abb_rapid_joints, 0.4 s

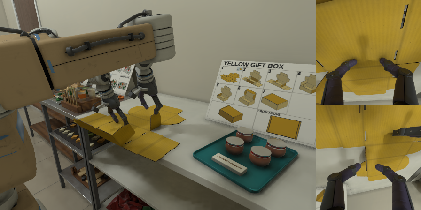R joints 101 14 -92 75 -73 -4 65, 537 -106 904, 34 19 -92, 3 98 21, 34, tips 0 -26 146, 0 25 146. L joints 103 -6 -115 73 -63 -1 75, 491 43 819, 32 -3 -95, 10 99 0, 56, tips 0 36 146, 0 -36 146. Torso joints 422. Base. Camera 4 -608 1178, 71 62 -33, 65 -76 -3
T_ROB_R: MoveAbsJ [101.1,14.2,-92.4,75.3,-72.6,-4.4,65.0], vmax, fine, tool0;
T_ROB_R: g_MoveTo 34.4;
T_ROB_R: Set_thumb [0.0,-26.1,145.7];
T_ROB_R: Set_index [0.0,24.9,146.1];
T_ROB_L: MoveAbsJ [102.8,-5.7,-115.1,73.4,-62.6,-1.0,75.3], vmax, fine, tool0;
T_ROB_L: g_MoveTo 55.7;
T_ROB_L: Set_thumb [0.0,36.1,146.4];
T_ROB_L: Set_index [0.0,-36.2,146.4];
Set_torso [422.4];
Set_base [0.0,0.0,0.0];

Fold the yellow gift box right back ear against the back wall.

T_ROB_R: MoveAbsJ [101.5,5.4,-98.7,60.6,-71.1,-1.9,56.7], vmax, fine, tool0;
T_ROB_R: g_MoveTo 34.1;
T_ROB_R: Set_thumb [0.0,-25.5,146.1];
T_ROB_R: Set_index [0.0,25.6,146.1];
T_ROB_L: MoveAbsJ [101.6,-5.9,-115.9,73.0,-61.8,-1.2,74.7], vmax, fine, tool0;
T_ROB_L: g_MoveTo 68.5;
T_ROB_L: Set_thumb [0.0,39.3,147.6];
T_ROB_L: Set_index [0.0,-45.1,148.4];
Set_torso [419.8];
Set_base [0.0,0.1,0.0];
